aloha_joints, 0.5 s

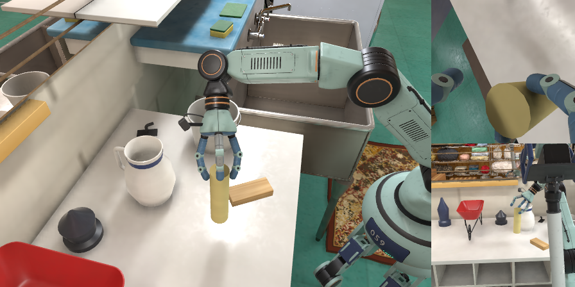R joints 43 35 59 49 94 73, 530 -249 260, 34 62 -70, -34 -62 -71, 66, tips 0 -51 147, 31 17 150, -31 18 150. Torso joints 280. Camera 783 177 832, -36 -63 -69, -86 51 -1
[0.751, 0.612, 1.021, 0.851, 1.641, 1.273, 0.46, 0.000, -0.051, 0.147, 0.031, 0.017, 0.150, -0.031, 0.018, 0.150, 0.280]

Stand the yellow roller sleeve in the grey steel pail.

[0.958, 0.502, 1.091, 0.896, 1.536, 1.467, 0.44, 0.000, -0.051, 0.147, 0.028, 0.016, 0.150, -0.030, 0.018, 0.150, 0.280]
